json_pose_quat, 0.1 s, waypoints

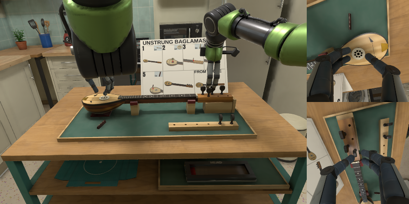R 598 -14 1024, 0 0 -100, -100 8 0, 15, tips 0 -16 145, 12 15 147, -12 16 147. L 599 410 1005, 0 0 -100, 35 94 0, 34, tips 0 26 145, 12 -25 146, -12 -25 147. Base. Camera -102 162 1289, 90 6 -44, 4 -100 -5
{"right": {"position": [0.598, -0.014, 1.024], "rotation": [0.000, 0.676, -0.737, -0.003], "gripper": 0.015, "thumb": [0.000, -0.016, 0.145], "index": [0.012, 0.015, 0.147], "middle": [-0.012, 0.016, 0.147]}, "left": {"position": [0.599, 0.410, 1.005], "rotation": [0.001, -0.180, -0.984, 0.001], "gripper": 0.034, "thumb": [0.000, 0.026, 0.145], "index": [0.012, -0.025, 0.146], "middle": [-0.012, -0.025, 0.147]}, "base": [0.000, 0.000, 0.000]}

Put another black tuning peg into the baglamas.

{"right": {"position": [0.589, -0.015, 1.025], "rotation": [0.005, 0.649, -0.760, -0.005], "index": [0.012, 0.015, 0.146], "middle": [-0.012, 0.015, 0.146]}, "left": {"position": [0.598, 0.410, 1.005], "rotation": [0.001, -0.181, -0.983, 0.000]}, "base": [-0.001, 0.000, 0.000]}
